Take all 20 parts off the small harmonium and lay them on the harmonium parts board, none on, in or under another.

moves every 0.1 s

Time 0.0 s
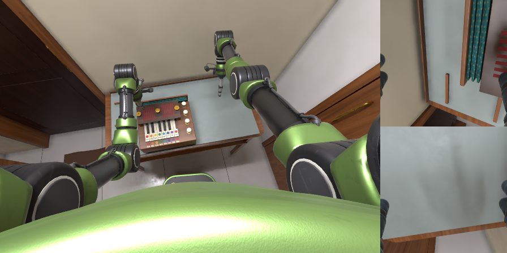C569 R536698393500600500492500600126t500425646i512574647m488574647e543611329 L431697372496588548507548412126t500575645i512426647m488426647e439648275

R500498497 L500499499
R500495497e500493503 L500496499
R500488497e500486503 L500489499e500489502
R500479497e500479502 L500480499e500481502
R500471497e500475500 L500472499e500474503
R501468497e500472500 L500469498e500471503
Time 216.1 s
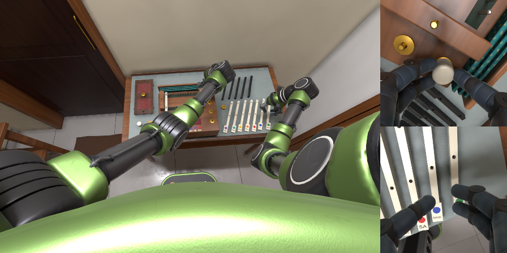C569 R603704351509600498597491476018t500482645i512517646m488517647e567649275 L522696379500600500450500587019t500519646i512483647m488483647e480628294

Lt500489495i500509496m500507497
Lt500481491i500515494m500514494
hold
Lt500481492i500515494m500513495
L500496498
L500492498
L500483497
L500472498
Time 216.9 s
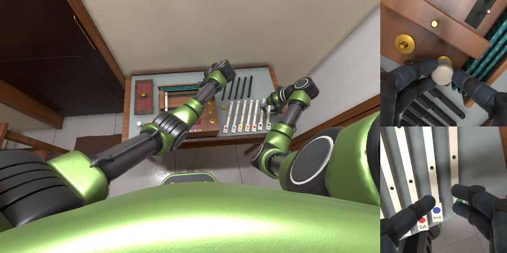C569 R603704351509600498597491476018t500482645i512517646m488517647e567649275 L523695378500600500450500587014t500517644i512485646m488486645e480628294

L499467497t500487495i500510496m500509497
L499465499t500488496i500510497m500508497
L499470499
L499478499m500509497
L499486499
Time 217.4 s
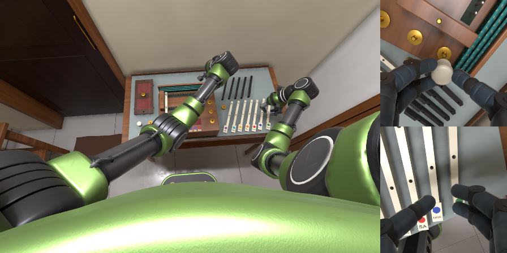C569 R603704351509600498597491476018t500482645i512517646m488517647e567649275 L523683378500600500450500587015t500517644i512484646m488485646e479629293

hold
hold
hold
hold
hold
R487495498 L487500493
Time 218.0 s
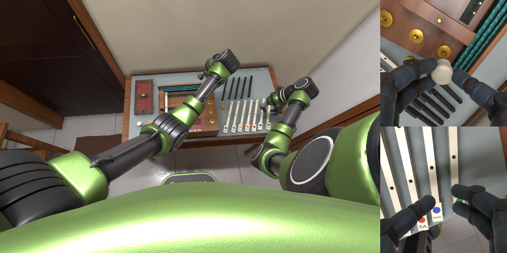C569 R603704351509600498597491476018t500482645i512517646m488517647e567649275 L523682378500600500450500587015t500517644i512484646m488485646e479629293

R473490498500498500500 L474500486
R455484498500497500500 L456502476
R443479498500496500500 L444503468
R434478496500496500500 L436504463i500512495m500510496
R431478495500495500500 L433503461t500485494i500514494m500512495
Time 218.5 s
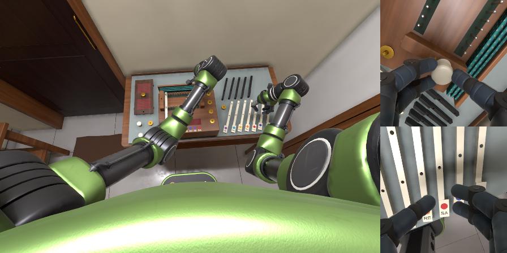C569 R587699351509600498597490479018t500482645i512517646m488517647e561651271 L508682370500600501450499587015t500517644i512484646m488485646e468640283

R430479495500495501500 L432502460t500483493i500515494m500513495
R429480496500495501500 L432501460t500482492i500516493m500514494
R430480497500495501500 L430501460
R429480498500495501500 L429501460
R427483497500495501500 L429501461
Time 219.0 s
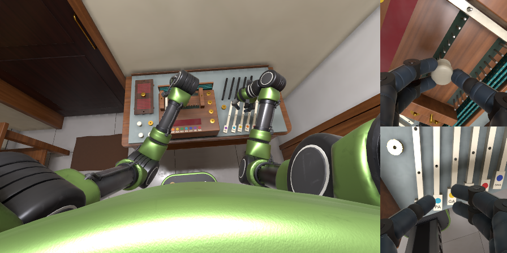C569 R560691350509600499599490486018t500482645i512517646m488517647e554653265 L482683355500600501450500587014t500516644i512485646m488485646e453650265

R425487496500495501500 L430501461
R424492495500495501500 L432500461
R425495494501495501500 L432500461
R424498494501495501500 L433504462t500485494i500514495m500512496
R424499495501495501500 L434510464t500489496i500511496m500509497
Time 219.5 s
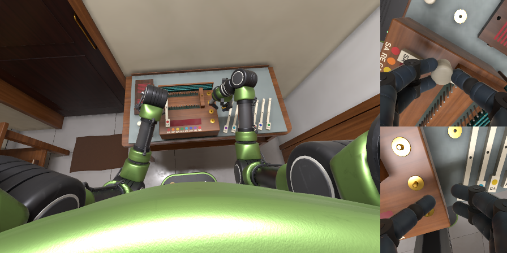C569 R535688349509600499599491492018t500482645i512517646m488517647e550653264 L458684342501600501450500587014t500516644i512485646m488485646e442654246

R425499495500495501500 L437521467
R426498496500495501500 L439531469
R426497497500495501500 L442539470t500488495i500512495m500510496
R425496498500495501500 L444544469
R424496497500494501500 L448548470t500486494i500514494m500512495
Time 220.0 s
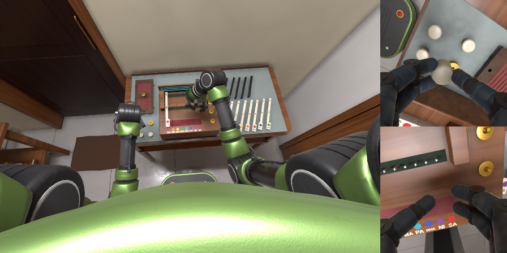C569 R506687347509600500600491499018t500482645i512517646m488517647e545652269 L434694330501600500450500587015t500517644i512485646m488485646e442653228

R424496496500494501500 L453551472t500484493i500515494m500513495
R425497496500495501500 L466552479t500483493i500516494m500514495
R428499496500495501500 L479550486
R436506497500496501500 L490539492
R447512497501496501500 L496526496
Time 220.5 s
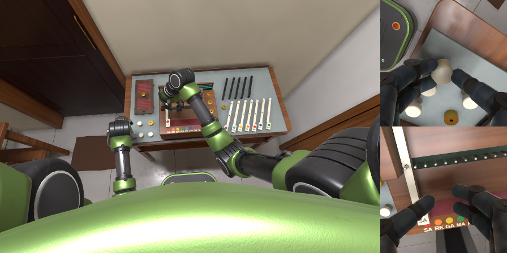C569 R475687346509600500599491506018t500482645i512517646m488517647e534649277 L419715322501600500450500587014t500517644i512485646m488485646e446652222

R465514497 Lt500486494i500514494m500512495
R481512497 Lt500489496i500511495m500509496
R493507498
Lm500509497
R501501499500500500500 Li500511496
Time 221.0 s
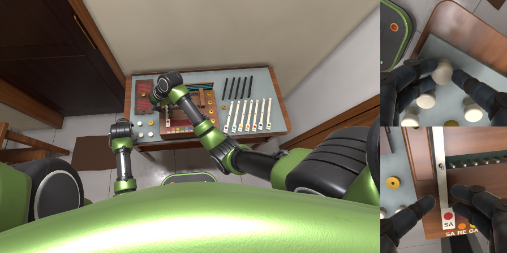C569 R466691346509600501599491508018t500482645i512517646m488517647e531647279 L418718321500600500450500587015t500517644i512485646m488485646e446651222

hold
hold
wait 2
L501499499
R502499499 L503499499
R503499499
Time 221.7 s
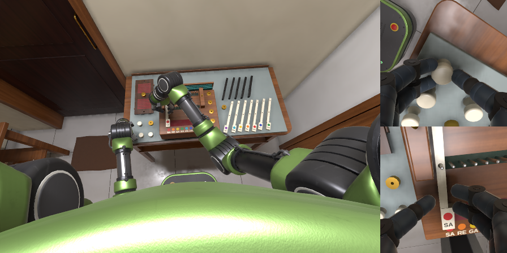C569 R466691346509600501599491508018t500482645i512517646m488517647e530647279 L419718321500600500450500587015t500517644i512485646m488485646e446651222

hold
hold
hold
hold
R500513498 Lt500494498i500506498m500505498
R500526498 Lt500499500i500501500m500501500
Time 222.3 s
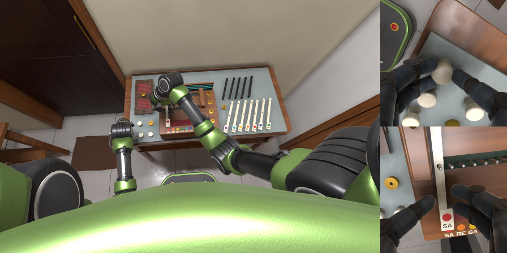C569 R466693346509600501599491508018t500482645i512517646m488517647e531647279 L419718321500600500450500587015t500517644i512485646m488485646e446651222

R500529498 L500499500t500501500i500499500m500498500
R501522499 L500497500t500503500i500497500m500497500
R501512499 L499491500t500504500i500496500m500496500
R501507499 L500483499t500507500i500492500m500491500
Rt500499500 L500466500
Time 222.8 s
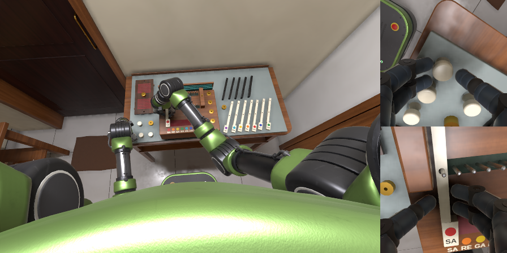C569 R466700345509600501599491508017t500483645i512517646m488517647e531648278 L419715321500600500450500587028t500524645i512478646m488478646e446651222

L501453501i500495500
Rt500498501 L501457501i500497500
Lt500501500
Rt500497501
Rt500497502
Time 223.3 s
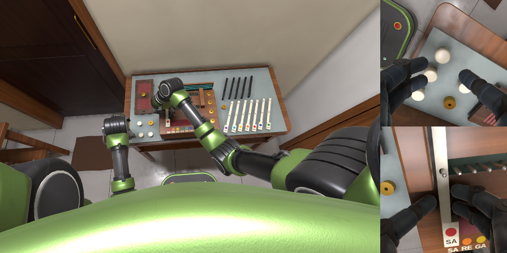C569 R466700346508600501599491508017t500483645i512517646m488517647e531648278 L419703322500600501450500587035t500526645i512474646m488474646e446651222

hold
Rt500496502
Rt500501501i500497500m500496500
R503503499t500504500i500496500m500495500
Rm500495500
R504504500t500505500i500496500m500495500
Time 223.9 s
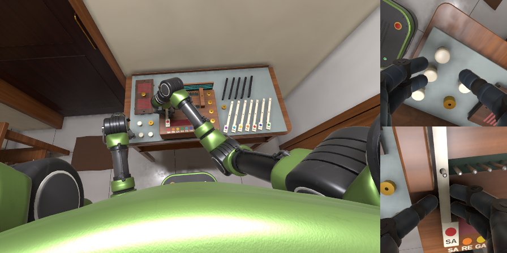C569 R466700346508600501599492508012t500485645i512515646m488514647e531648278 L419703322500600500450500587035t500526645i512474646m488474646e446652222

Rt500502500i500501500m500499499
Rt500506497i500495498m500494497
R503503499t500517491i500486494m500486493
Rt500525485i500479490m500478490
hold
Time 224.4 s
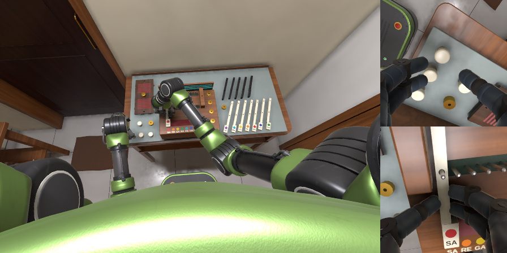C569 R466700346509600501599491508006t500489643i512512645m488512646e532648278 L419703322500600500450500587035t500526645i512474646m488474646e446651222

R503501498t500523487
R503499498501500500500m500479490
R503495498503500500500
R503488497504500500500
R502476498
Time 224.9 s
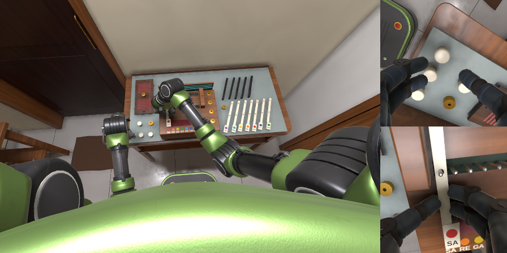C569 R467698345509600504599491508006t500489643i512512645m488512646e532648277 L419703322500600500450500587035t500526645i512474646m488474646e446651222

R502465498
R501464499499500500500
R501469498498500500500
R501477498
Rt500513493i500489495m500486494
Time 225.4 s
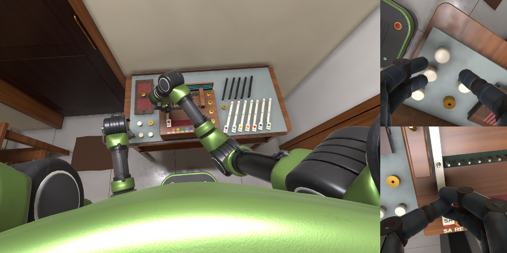C569 R467688345509600503599491509000t500500638i512503642m488503642e531648277 L419703321500600500450500587035t500526645i512474646m488474646e446651221

hold
Rt500489507i500506505m500507504
Rt500495504i500503502m500501501
Rt500505498i500494498m500493497
R500500499t500489503i500509502m500510502
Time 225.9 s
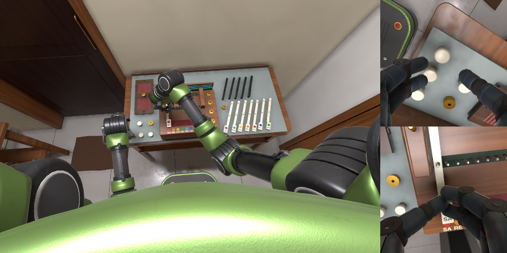C569 R467687345509600503599491509000t500496641i512505644m488503644e531648278 L419703322500600500450500587035t500526645i512474646m488474646e446651222

R500506499499500500500t500486504i500512503m500514503
R499512499498500500500t500486504
R500512499m500507501
Ri500503500
hold
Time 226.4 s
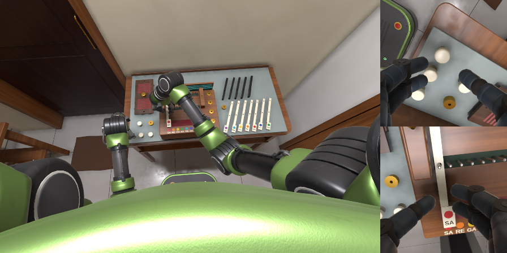C569 R467690345509600501599491509018t500482646i512517647m488517647e531648278 L419703322500600500450500587035t500526645i512474646m488474646e446651222

hold
hold
R502514498
R504526497
R504530497
R503523499
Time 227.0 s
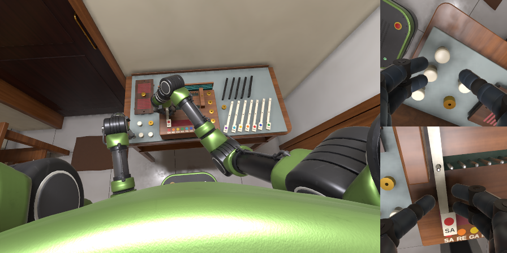C569 R467696345509600501599491509019t500481646i512518647m488517647e532648277 L419703322500600500450500587035t500526645i512474646m488474646e446651222

R502514499
R501508499
R501504499
hold
hold
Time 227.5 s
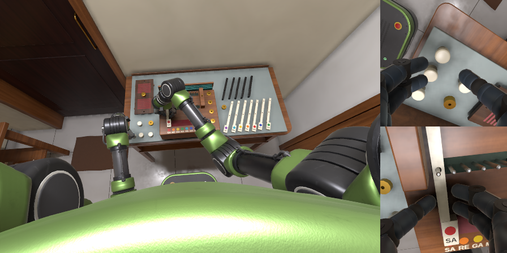C569 R467699345509600501599491509018t500482645i512518647m488517647e532648277 L419703322500600500450500587035t500526645i512474646m488474646e446651222

hold
R501504499t500504500i500495500m500494500
hold
Ri500495500m500494500
R502504499t500504501i500495500m500496500
Rt500503499i500497499m500496498
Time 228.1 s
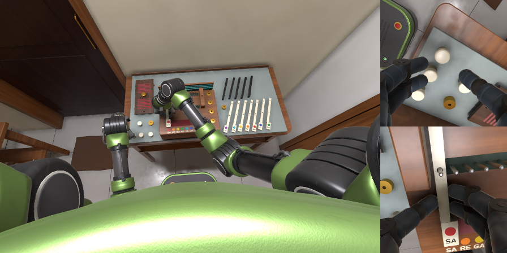C569 R467700345508600501599492509010t500486645i512513647m488512647e532648278 L419703322500600500450500587035t500526645i512474646m488474646e446652222

Rt500513494i500489495m500487494
Rt500523487i500481491m500480490
Rt500525486i500480490m500479490
R501500498503500499500i500480490m500478489
R500497498506500500500
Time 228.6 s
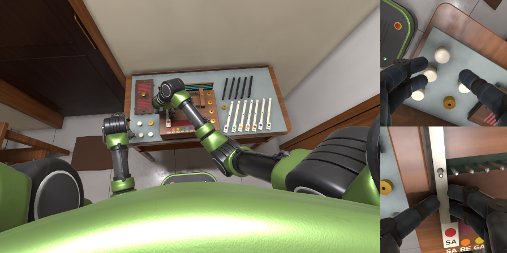C569 R467700345508600502599492509006t500488643i512511646m488511646e532648277 L419703322500600500450500587035t500526645i512474646m488474646e446651222

R500491498506500500500
R500484499505500500500
R500476499
R500471498500500500500
R501471498497500500500
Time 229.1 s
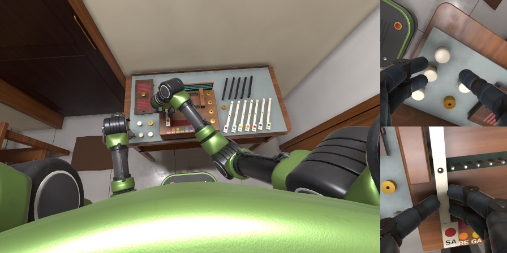C569 R467695345509599507599491508006t500488643i512511646m488511646e533649275 L419703322500600500450500587035t500526645i512474646m488474646e446651222

R501474499496500500500
R501481500496500500500
hold
hold
hold
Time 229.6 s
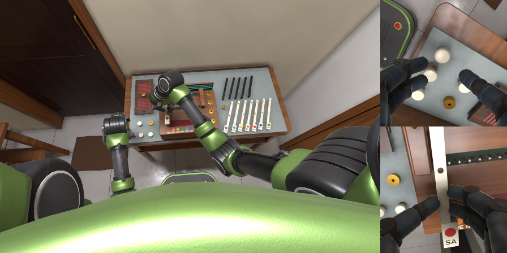C569 R467687345509600503599491509006t500488643i512511646m488511646e531648278 L419703322500600500450500587035t500526645i512474646m488474646e446651222

hold
hold
R513499500500501500500t500521489i500481491m500480490
R527498500500502500500t500520490i500482492m500481491
R546497500500504500500t500519491i500483492m500482492
R560496500500505500500t500518491i500484492
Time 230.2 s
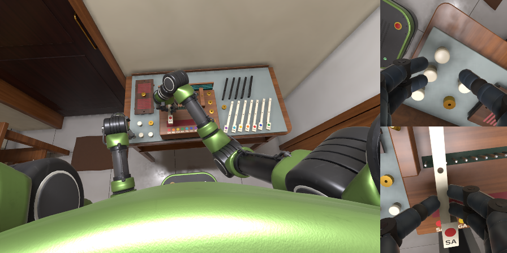C569 R471687345509600503599491507006t500488643i512511646m488511646e535649276 L419703322500600500450500587035t500526645i512474646m488474646e446651222

R570495501500506500500t500518492i500484493m500483493
R575495502500506500500
R575496503500506499500t500517492i500485493
R574498503499506499500
R573501503499506499500
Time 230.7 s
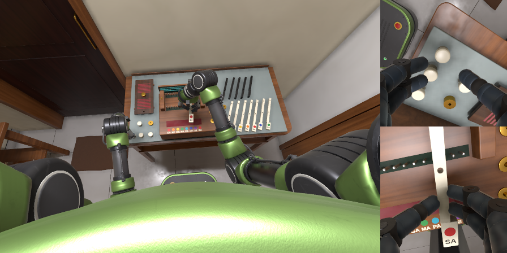C569 R500686346508600502600492499006t500488644i512511646m488511646e545652268 L419703322500600500450500587035t500526645i512474646m488474646e446651222

R573503504499506499500
R574504503500506499500
R575505502500507499500
R576504502500507499500
R576504503500506499500 L500499499
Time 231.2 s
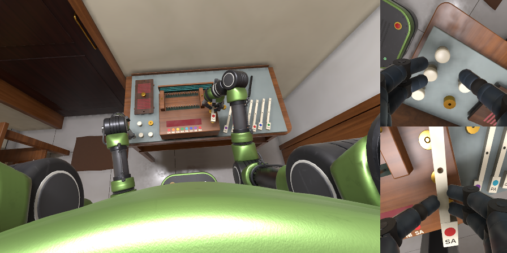C569 R528687348508600500599492490006t500488644i512511646m488511646e550653263 L419703322500600500450500587035t500526645i512474646m488474646e446651222

R576504504500506499500
R575506503500506499500
R574508502500505499500
R573512500499505499500
R571516499499504499500
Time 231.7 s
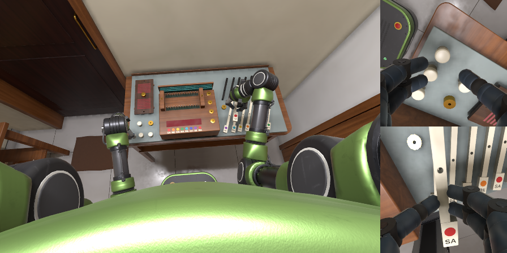C569 R554689349508600500598492484006t500488644i512511646m488511646e554653264 L419703322500600500450500587035t500526645i512474646m488474646e446651222

R570519499
R569521500500503499500
R570523500
R571524499500503499500
R572525499
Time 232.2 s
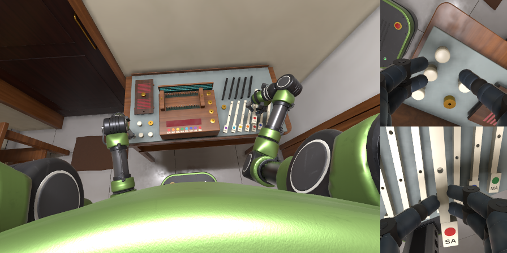C569 R584698350508600498597491479006t500488644i512511646m488511646e560652269 L419703322500600500450500587035t500526645i512474646m488474646e446651222

R571524501500503500500
R570524503
R568527505500503499500
R564532505
R548538502500502499500
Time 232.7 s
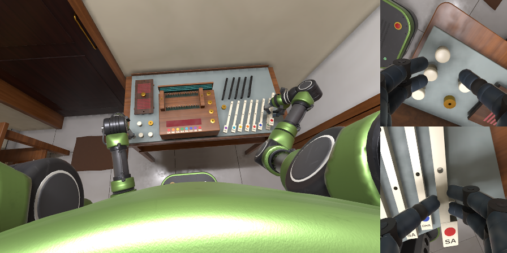C569 R611709351508600498597492476006t500488644i512511646m488511646e572647279 L418703322500600500450500587035t500526645i512474646m488474646e446651222

R530540499
R513533497
R504522497
R500512497
hold
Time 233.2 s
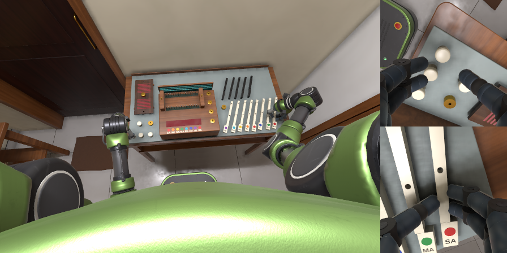C569 R618721351508600497596491475006t500488644i512511646m488511646e577644283 L418703322500600500450500587035t500526645i512474646m488474646e445651222

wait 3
Rt500508497i500492497m500492497
Rt500500501i500499500m500499500
Rt500498500i500501500m500501500
Rt500497500i500502500m500502500
Rt500497500i500502500m500502500
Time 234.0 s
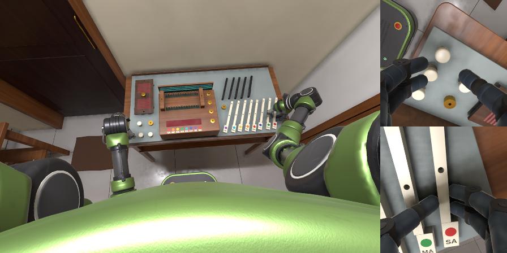C569 R619721351509600498596491475010t500487643i512514646m488513647e577645283 L418703322500600500450500587035t500526645i512474646m488474646e446651222

hold
Rt500497501m500501500
Rt500496501i500500499
R499500498m500501499
R499499499t500495501
R499495498
R499489498
R498479497t500498501
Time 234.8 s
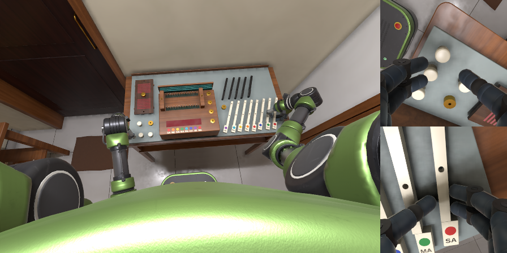C569 R619720351509600498596491475015t500482644i512515646m488515646e577645283 L418703322500600500450500587035t500526645i512474646m488474646e446651222

R496467498t500502500
R490459496t500502501i500502501m500502501
R480456493t500501501
R473459490t500499501i500502501
R470466489m500501500
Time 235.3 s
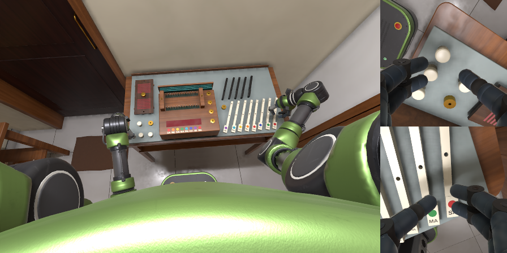C569 R614707349509600498596491475016t500483645i512516646m488516647e572647278 L418703322500600500450500587035t500526645i512474646m488474646e446651222

R474475491i500501500
Rt500499500
hold
hold
hold
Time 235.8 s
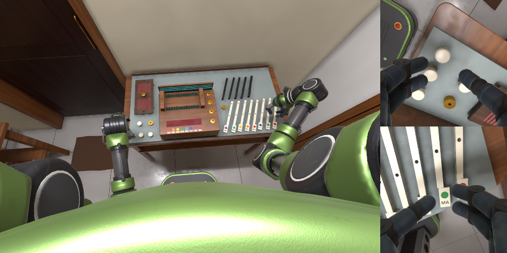C569 R608700347509600498596491475018t500482645i512517647m488517647e569649275 L419703322500600500450500587035t500526645i512474646m488474646e446651222

R499499499
hold
hold
hold
hold
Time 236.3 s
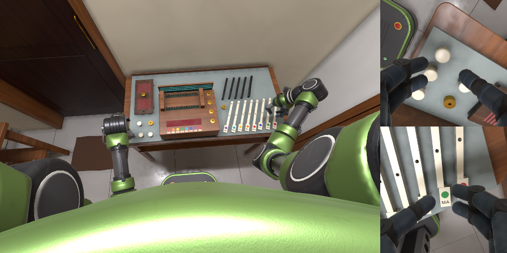C569 R608700347509600498596491475018t500482645i512517647m488517647e569649275 L418703322500600500450500587035t500526645i512474646m488474646e446651222

hold
hold
hold
hold
hold
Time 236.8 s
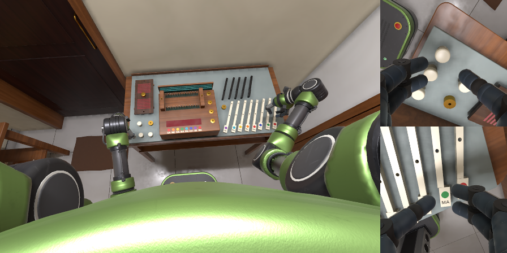C569 R608700347509600498596491475018t500482645i512517647m488517647e569649275 L418703322500600500450500587035t500526645i512474646m488474646e446651222

done
